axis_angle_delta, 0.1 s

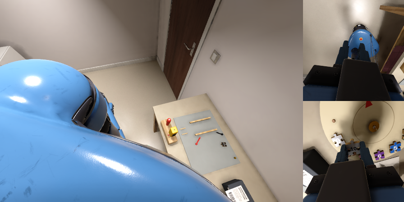R 137 -699 89, 0 0 -100, -82 -57 0, 32. L 221 473 203, 0 0 -100, 64 -77 0, 26. Base. Camera 92 40 947, 44 27 -86, 52 -86 0

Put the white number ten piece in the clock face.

right position: -0.2 -0.2 -0.2; rotation: 0.83 -0.56 -0.04 0.2; gripper: 2.9
left position: -0.2 -0.3 0.2; rotation: 0.66 -0.75 0.01 0.3
base: -2.6 -2.4 4.6
